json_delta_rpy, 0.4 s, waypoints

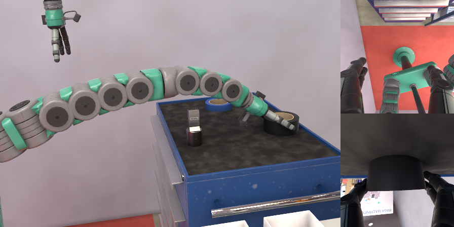R 1039 -400 35, 80 -15 -59, 18 98 0, 110, tips 0 -67 146, 12 62 147, -12 60 147. L 436 19 290, 0 0 -100, -38 -93 0, 126, tips 0 75 145, 12 -74 147, -12 -74 147. Camera 216 -1210 467, 43 84 -33, 88 -47 -6

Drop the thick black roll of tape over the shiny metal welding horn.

{"right": {"position": {"x": -0.2, "y": -0.3, "z": 4.1}, "grip": 0.72, "thumb": {"thumb_x": 0.0, "thumb_y": 32.9, "thumb_z": 1.5}, "index": {"index_x": 0.0, "index_y": -25.4, "index_z": 1.1}, "middle": {"middle_x": 0.0, "middle_y": -24.1, "middle_z": 1.2}}, "left": {"position": {"x": 0.0, "y": -0.1, "z": 0.0}}}
